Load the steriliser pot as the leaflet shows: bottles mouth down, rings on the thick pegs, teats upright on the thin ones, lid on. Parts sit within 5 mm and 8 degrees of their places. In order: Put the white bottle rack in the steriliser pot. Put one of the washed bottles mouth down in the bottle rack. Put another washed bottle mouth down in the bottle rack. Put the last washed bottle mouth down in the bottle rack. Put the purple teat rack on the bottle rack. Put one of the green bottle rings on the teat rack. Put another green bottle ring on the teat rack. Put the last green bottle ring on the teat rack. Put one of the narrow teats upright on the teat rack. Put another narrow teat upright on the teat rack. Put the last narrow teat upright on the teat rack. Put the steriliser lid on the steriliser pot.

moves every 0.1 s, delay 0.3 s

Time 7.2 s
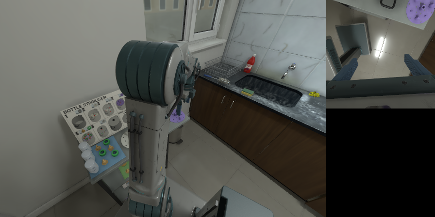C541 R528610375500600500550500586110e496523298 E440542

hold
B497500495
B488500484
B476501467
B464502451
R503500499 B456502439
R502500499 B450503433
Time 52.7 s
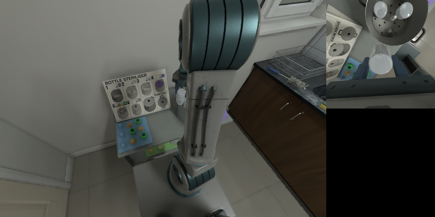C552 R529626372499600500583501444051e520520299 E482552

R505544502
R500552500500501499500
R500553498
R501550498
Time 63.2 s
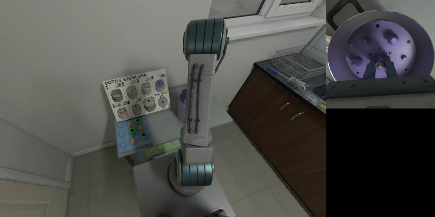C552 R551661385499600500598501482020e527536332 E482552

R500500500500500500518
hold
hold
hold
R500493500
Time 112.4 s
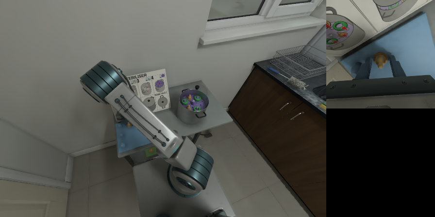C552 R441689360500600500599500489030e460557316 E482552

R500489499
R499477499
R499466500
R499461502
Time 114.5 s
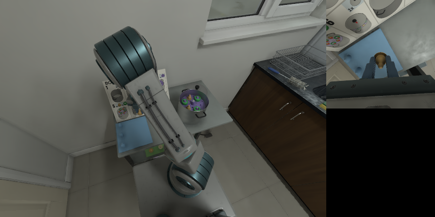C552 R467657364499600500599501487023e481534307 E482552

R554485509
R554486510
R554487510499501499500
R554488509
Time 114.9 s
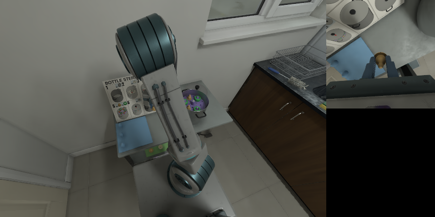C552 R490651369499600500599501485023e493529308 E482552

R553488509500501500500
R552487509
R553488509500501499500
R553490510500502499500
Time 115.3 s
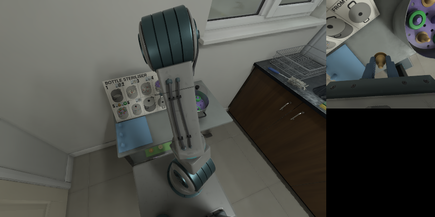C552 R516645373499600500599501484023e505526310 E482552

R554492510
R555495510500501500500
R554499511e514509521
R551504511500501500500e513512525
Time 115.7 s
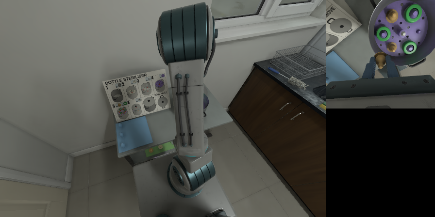C552 R535641377500600500598500482023e511525312 E482552

R543511510
R534518507500501499500
R520528503
R509535500
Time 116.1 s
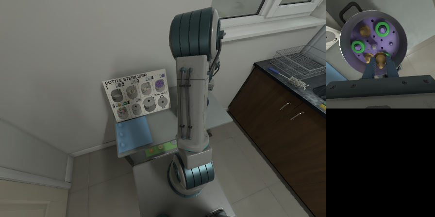C552 R558641381499600499598501481023e518529321 E482552

R503534499
R501527500
R500518501
R499512500
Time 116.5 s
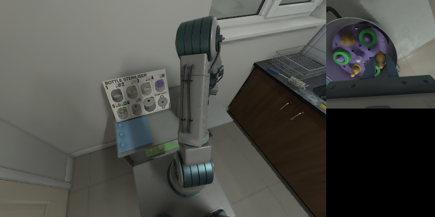C552 R565654382500600499598500481023e523535331 E482552

hold
hold
R500500500
hold
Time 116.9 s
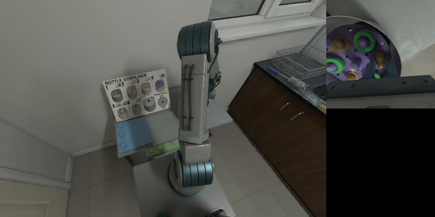C552 R565661382500600499598500481023e524540336 E482552

hold
hold
R500500500501500500515
R500500500501500500511
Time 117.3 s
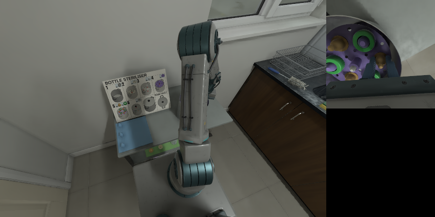C552 R565661382500600499598500481023e524540336 E482552

hold
hold
R500493499
R500481498
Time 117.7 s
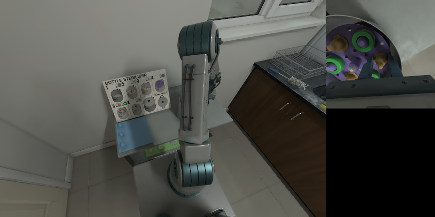C552 R565661382500600500598500481034e524539336 E482552

R500471499
R500465503500500500505
R501468513499499500507
R503476526499498500500
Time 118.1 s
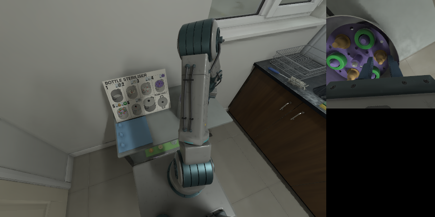C552 R565656382500600500598500481034e524537334 E482552

R505486539500497500506
R506494549500497500500e502523529
R507500553500497500506e504530534
R506505553500497500500e508533534
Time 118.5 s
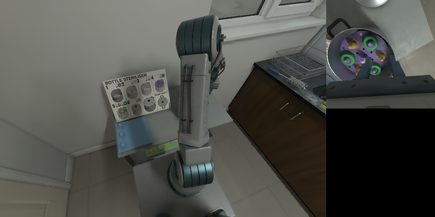C552 R567643392500600500599500483047e523536332 E482552

R507510551500497500504e511535533
R507515548501497500500e513539532
R507524546501497500500e515543530
R508531543501497500500e517547529
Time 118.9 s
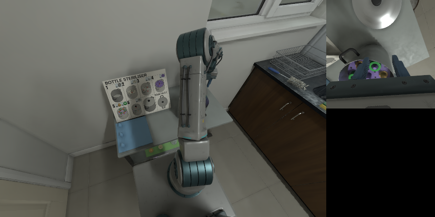C552 R569644411500600499599500487057e525546343 E482552

R508537541501496500500
R507541539501496500500
R506541535501497500500
R505540530501497500500
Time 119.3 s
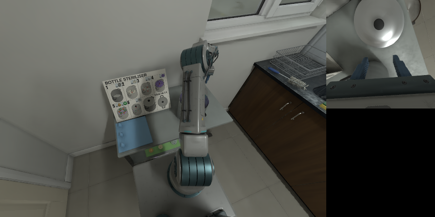C552 R572657433500600499600500493057e533570360 E482552

R504533522
R502523514501499500500
R501512507
hold
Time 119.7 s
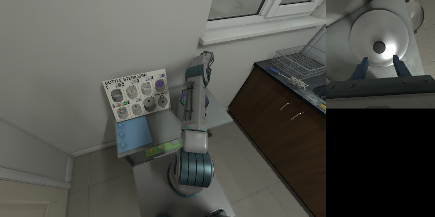C552 R574671444500600499600500497057e540589365 E482552

hold
hold
hold
R498510502
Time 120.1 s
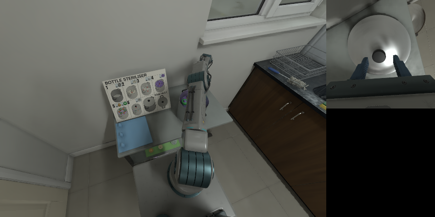C552 R575676447500600500600500497057e543599367 E482552

R496519502
R497522501
R499515501
R500508500
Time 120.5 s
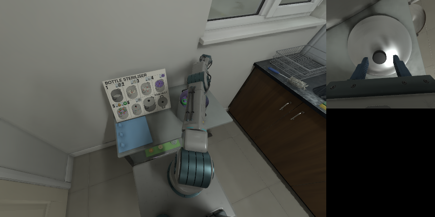C552 R574679448500600500600500497057e544601367 E482552

hold
hold
R500500499500499500465
hold
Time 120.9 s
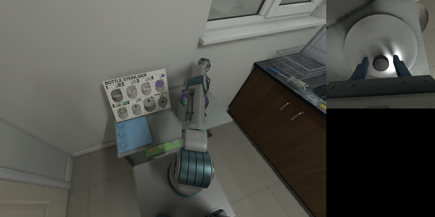C552 R574684448500600500600500497057e544606367 E482552

hold
hold
R500494500
R500484499
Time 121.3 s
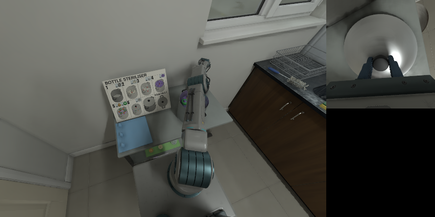C552 R574684448500600500600500498035e544605367 E482552

R500471499
R500461499
R500461500
R500469500
R500481499
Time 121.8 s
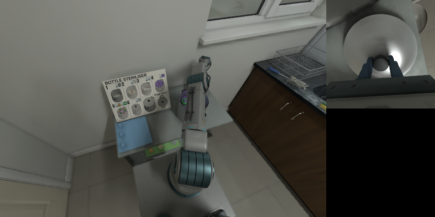C552 R574678447500600500600500498035e543600367 E482552

R500491499
hold
hold
R499486498
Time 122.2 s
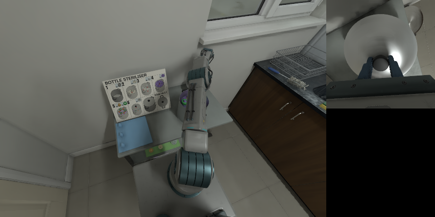C552 R574665447500600500600500498035e543593366 E482552

R498472495
R495458489
R493454482e482454488
R491452475e477447483
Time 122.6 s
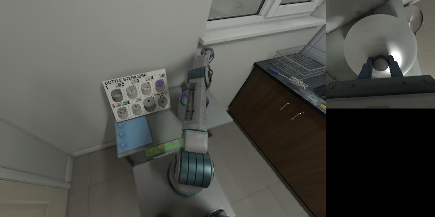C552 R573661446500600500600500498035e541588365 E482552

R489456468
R486464461
R484474456
R483482452
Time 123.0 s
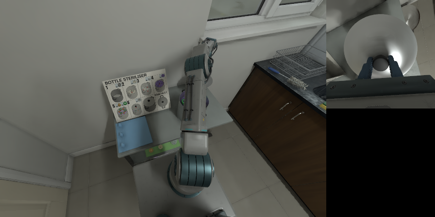C552 R571645440500600500600500498035e535573360 E482552

R482488451
R482495451
R483500454
R487501466
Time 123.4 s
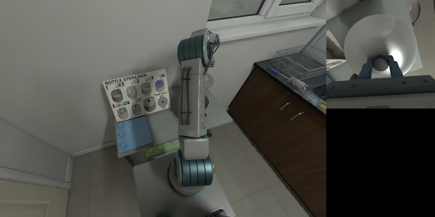C552 R565634422500600501600500498035e525550347 E482552

R492500479
R497500491
R499500497
hold
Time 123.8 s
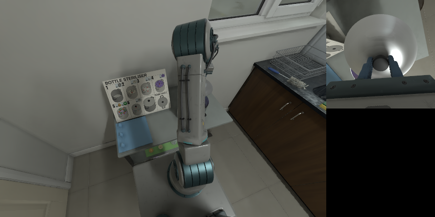C552 R558633404500600500600500498035e520537333 E482552

hold
R497500488
R493502475
R489504466e493486478
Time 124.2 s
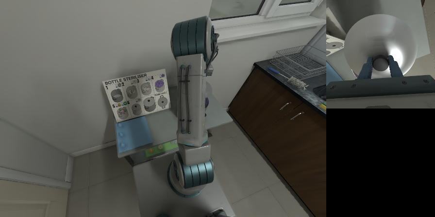C552 R557633401500600500600500498035e519536331 E482552

R488507466
R490513475
R494516484
R497516493
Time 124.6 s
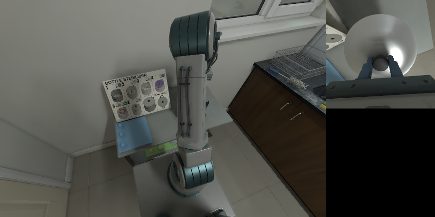C552 R553635389500600500600500498035e517530323 E482552

R499513498
R500510499
R500507500
R500504500
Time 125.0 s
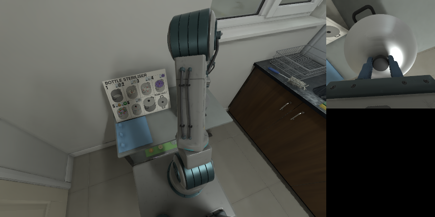C552 R551642385500600500600500498035e517530323 E482552

hold
hold
R500502500500500500520
hold
hold
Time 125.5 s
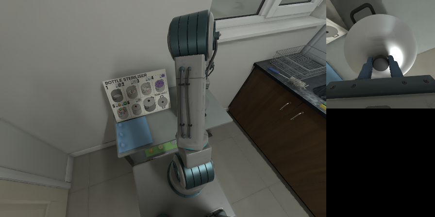C552 R551644385500600500600500498035e517531324 E482552

hold
R500492500
R501478501
R502466495500500500524
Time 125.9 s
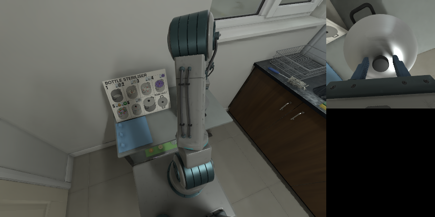C552 R551644385500600500600500498055e517531324 E482552

R505460483
R508462471500500501512
R511467463
R511475464
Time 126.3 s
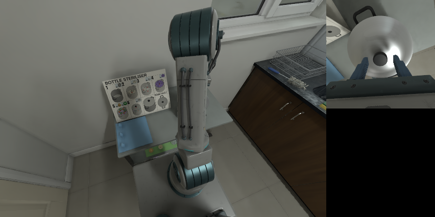C552 R552636384500600500600500498073e517528319 E482552

R509482472
R505490483
R502496493
hold
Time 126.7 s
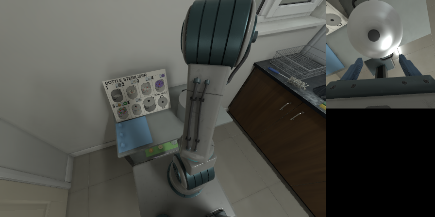C552 R556622371499600501600501498085e522520301 E482552

hold
hold
hold
hold
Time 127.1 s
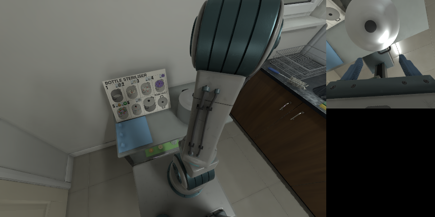C552 R557619366499600500600501498085e524519296 E482552

hold
hold
hold
hold
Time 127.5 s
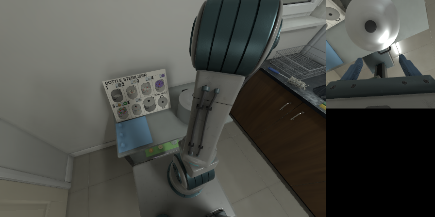C552 R557619366499600500600501498085e524519296 E482552

hold
hold
hold
hold
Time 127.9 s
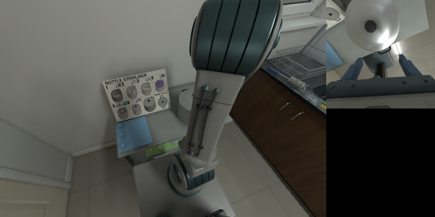C552 R557619366499600500600501498085e524519296 E482552

done
